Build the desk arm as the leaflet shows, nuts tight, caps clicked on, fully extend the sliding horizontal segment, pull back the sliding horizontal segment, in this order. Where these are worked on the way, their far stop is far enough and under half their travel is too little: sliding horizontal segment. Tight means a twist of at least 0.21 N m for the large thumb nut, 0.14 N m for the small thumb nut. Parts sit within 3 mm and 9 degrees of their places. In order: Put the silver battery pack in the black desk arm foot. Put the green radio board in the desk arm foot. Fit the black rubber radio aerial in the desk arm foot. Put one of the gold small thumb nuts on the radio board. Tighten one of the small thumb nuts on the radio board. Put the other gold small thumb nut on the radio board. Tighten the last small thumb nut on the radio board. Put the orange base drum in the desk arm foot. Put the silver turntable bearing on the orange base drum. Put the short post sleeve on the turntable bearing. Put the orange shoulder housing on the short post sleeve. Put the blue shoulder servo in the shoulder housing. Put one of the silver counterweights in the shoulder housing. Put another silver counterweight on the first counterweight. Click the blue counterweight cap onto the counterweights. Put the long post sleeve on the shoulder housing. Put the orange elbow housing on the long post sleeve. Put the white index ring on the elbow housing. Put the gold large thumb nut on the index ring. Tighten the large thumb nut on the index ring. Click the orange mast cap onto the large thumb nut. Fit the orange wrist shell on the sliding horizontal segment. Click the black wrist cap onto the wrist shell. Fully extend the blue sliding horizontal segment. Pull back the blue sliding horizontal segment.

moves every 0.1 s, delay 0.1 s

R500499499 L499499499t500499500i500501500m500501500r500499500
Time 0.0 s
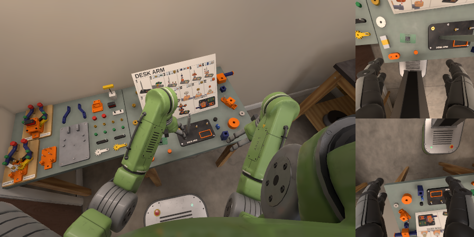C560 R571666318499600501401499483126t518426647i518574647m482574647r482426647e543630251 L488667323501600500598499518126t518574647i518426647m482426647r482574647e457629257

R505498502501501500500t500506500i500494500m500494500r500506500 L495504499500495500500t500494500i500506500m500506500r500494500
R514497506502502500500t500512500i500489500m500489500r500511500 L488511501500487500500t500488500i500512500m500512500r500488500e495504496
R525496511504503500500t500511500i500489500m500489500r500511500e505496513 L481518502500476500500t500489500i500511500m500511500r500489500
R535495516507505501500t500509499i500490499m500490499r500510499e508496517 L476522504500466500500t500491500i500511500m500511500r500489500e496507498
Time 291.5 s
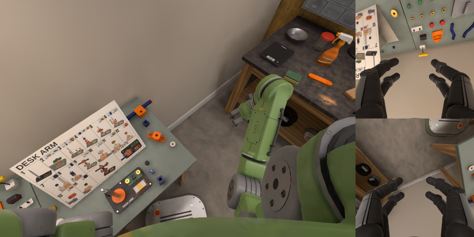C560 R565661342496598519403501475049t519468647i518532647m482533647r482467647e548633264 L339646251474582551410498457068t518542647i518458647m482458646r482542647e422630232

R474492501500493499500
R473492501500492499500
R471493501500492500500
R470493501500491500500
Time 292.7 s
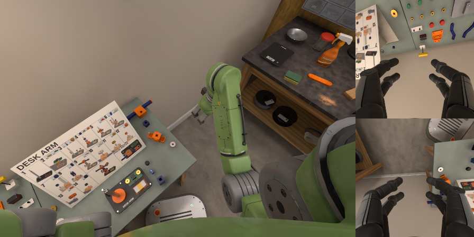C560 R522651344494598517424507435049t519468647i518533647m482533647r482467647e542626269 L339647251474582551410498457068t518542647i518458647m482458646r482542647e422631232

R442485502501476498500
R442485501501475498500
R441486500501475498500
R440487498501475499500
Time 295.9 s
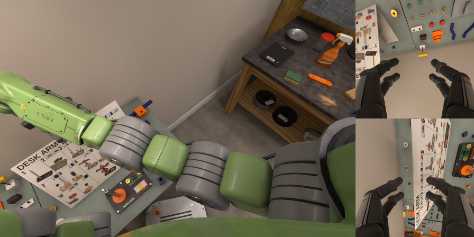C560 R396642321488599510566516427049t519468647i518533647m482533647r482467647e475588285 L340647251474582551410498457068t518542647i518458647m482458646r482542647e423632232

hold
R501508498501500501500
R501518497
R502525497
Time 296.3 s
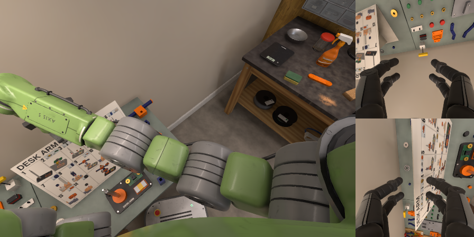C560 R396645320488599511566517427049t519468647i518533647m482533647r482467647e476590284 L340647251474582551410498457068t518542647i518458647m482458646r482542647e423632232

R503523498
R504521498
R504517497
R505512495
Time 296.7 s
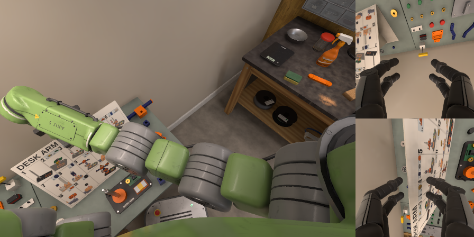C560 R396654320487599511566516427049t519468647i518533647m482533647r482467647e477595284 L340647251474582551410498457068t518542647i518458647m482458646r482542647e423632232

R508508492
R510505490
R510501489
R510496489499500499500
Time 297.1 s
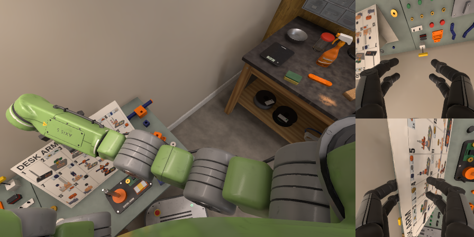C560 R399657316487599511566517427050t519467647i518533647m482533647r482467647e480600281 L340647251474582551410498457068t518542647i518458647m482458646r482542647e423632232

R511492489498500497500
R511490489497500496500
R512490487496500496500t500500499
R513489486496500496500
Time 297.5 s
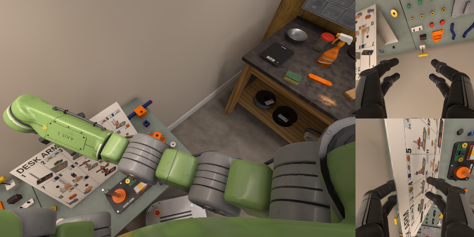C560 R403654312491599507566511426050t519467647i518533647m482533647r482467647e481600280 L339647251474582551410498457068t518542647i518458647m482458646r482542647e423632232

R514489485496500496500
R515489484496500496500
R515489485496500496500t499500500
R513487487496500496500
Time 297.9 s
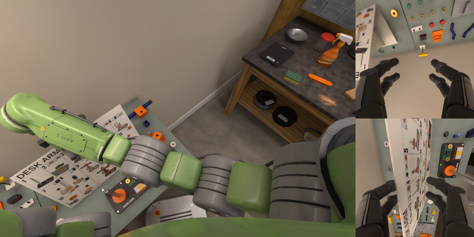C560 R409649306496600502567504426050t518466646i518533647m482533647r482467647e483600279 L339647251474582551410498457068t518542647i518458647m482458646r482542647e423632232

R511487489497500497500
R507491493498500498500t500501500e500490499 Le499501500
hold
hold
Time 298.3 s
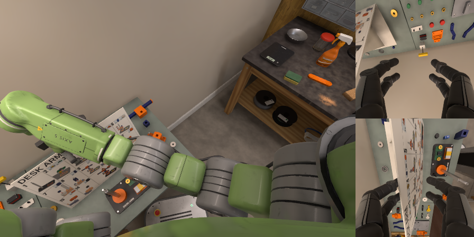C560 R411646303499600499567500426050t518467646i518533647m482533647r482467647e484597278 L339647251474582551410498457068t518542647i518458647m482458646r482542647e423632232

hold
R502497501t501502500i500497500m500497500r500503500
R503497502499500500500t501504500i500495500m500495500r500505500
R503497501t500499500r500505500
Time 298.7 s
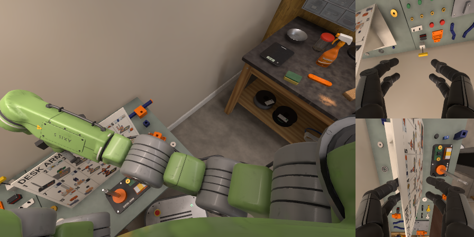C560 R411646304499600498567499426046t519469646i518530647m482531647r482469647e484597279 L339647251474582551410498457068t518542647i518458647m482458646r482542647e423632232

Ri500495500m500495500r500505500
Ri500495500m500495500r500501500
Ri500495500m500495500r500499500
Ri500495500m500495500
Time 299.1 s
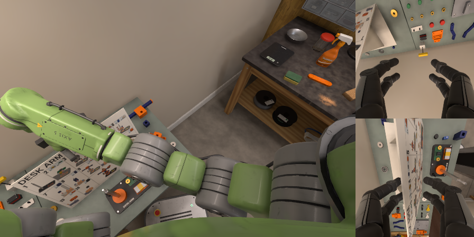C560 R412646304499600498567499426042t518466646i518525647m482525647r482470647e484597279 L339647251474582551410498457068t518542647i518458647m482458646r482542647e423632232

Ri500495500m500495500
Ri500495500m500495500
Ri500495500m500495500
R502499499501501499500i500495500m500495500
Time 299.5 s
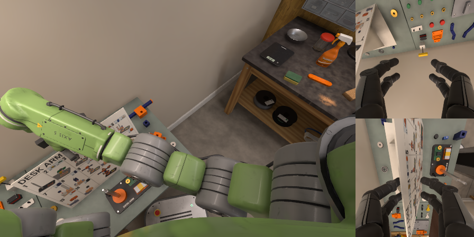C560 R412646304499600498567499426036t518466646i518519647m482519647r482469647e484597279 L339647251474582551410498457068t518542647i518458647m482458646r482542647e423632232

R502499498i500495500m500495500
Ri500495500m500495500
Ri500495500m500495500
Ri500495500m500495500
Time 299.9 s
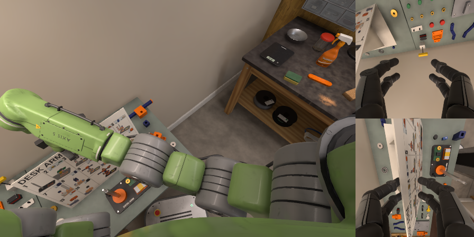C560 R412646304500600498566499425030t518466646i518513647m482513647r482469647e484596278 L339647251474582551410498457068t518542647i518458647m482458646r482542647e423632232

Ri500495500m500495500
Ri500495500m500495500
Ri500495500m500495500
Rt500504499i500494497m500494497r500507498
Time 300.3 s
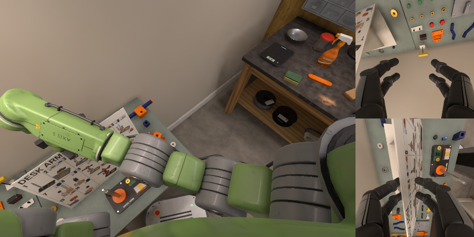C560 R412646304500600498566499425025t518466646i518507647m482507647r482469647e484596278 L339647251474582551410498457068t518542647i518458647m482458646r482542647e423632232

Rt500518496i500478487m500478487r500526492
Rt500529490i500466475m500466475r500541481
Rt500528488i500468473m500468473r500540478
Rt500521491i500476480m500473478r500534481
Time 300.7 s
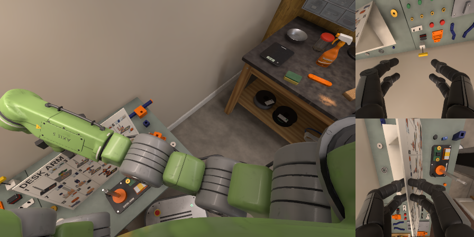C560 R412646304501600498566498425000t518480643i518493639m482494640r482482643e484597278 L339647251474582551410498457068t518542647i518458647m482458646r482542647e423632232

R501498499500500501500t500520491m500474479
hold
hold
Rm500474478
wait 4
R501498499
hold
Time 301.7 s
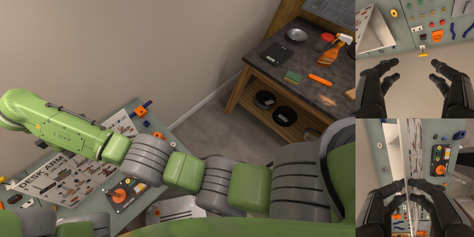C560 R412646304500600498566498425000t518481643i518493639m482494640r482482644e484597278 L339647251474582551410498457068t518542647i518458647m482458646r482542647e423632232

hold
hold
R502488500500499501500
R502478500500499502500
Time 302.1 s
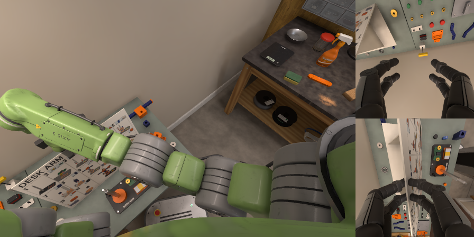C560 R412646303500600498566498425000t518481643i518493639m482494640r482482644e484596279 L339647251474582551410498457068t518542647i518458647m482458646r482542647e423632232

R501465499
R502458499
R506451502
R512454508
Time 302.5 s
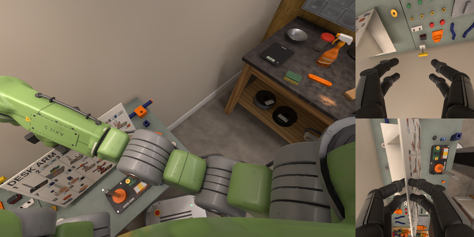C560 R412632304498600498567500426000t518481643i518493639m482494640r482482643e484587279 L339647251474582551410498457068t518542647i518458647m482458646r482542647e423632232

R522469518
R532484528
R538495533
R539498534
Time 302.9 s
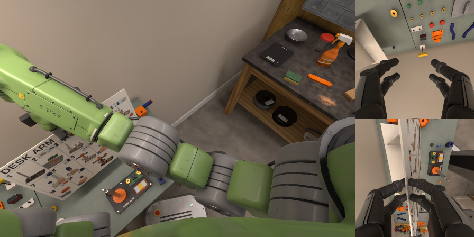C560 R421621313498600498567500426000t518481643i518493639m482494640r482482643e491583283 L340647251474582552410498457068t518542647i518458647m482458646r482542647e423632232

R539500534
R538500535
R537499534
R537499533
